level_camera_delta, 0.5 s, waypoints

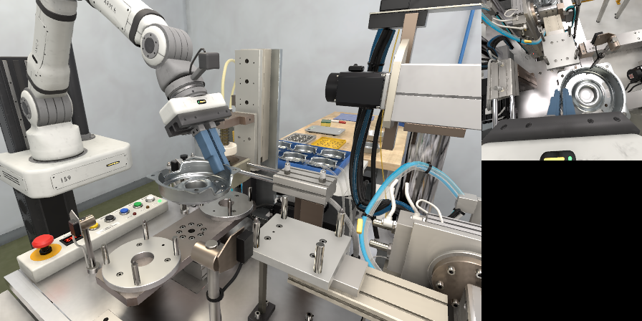R -36 169 444, 41 83 -36, -66 0 -75, 4. Camera 1316, 0 34 94, 100 0 0

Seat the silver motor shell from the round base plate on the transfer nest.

R629491447499500500496
